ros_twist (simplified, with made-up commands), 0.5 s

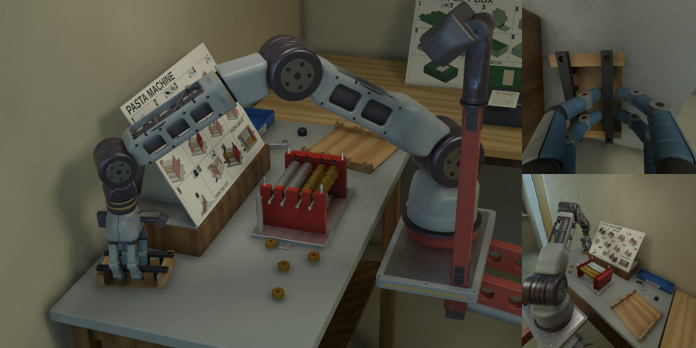R 879 407 37, 3 -6 -100, -24 97 -7, 21, tips 18 -18 147, 18 18 147, -18 19 146, -18 -18 147. Base. Camera 100 1615 976, 33 -82 -46, -94 -35 -5

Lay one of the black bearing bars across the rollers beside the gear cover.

twist: {linear: {x: 0.000, y: 0.000, z: 0.000}, angular: {x: 0.00, y: 0.00, z: 0.00}}
gripper: {position: 0.000}
thumb: {thumb_x: 0.000, thumb_y: 0.012, thumb_z: -0.002}
index: {index_x: 0.000, index_y: -0.012, index_z: -0.004}
middle: {middle_x: 0.000, middle_y: -0.017, middle_z: -0.002}
ring: {ring_x: 0.000, ring_y: 0.014, ring_z: -0.003}
cmd_vel: {linear: {x: 0.000, y: 0.000}, angular: {z: 0.000}}
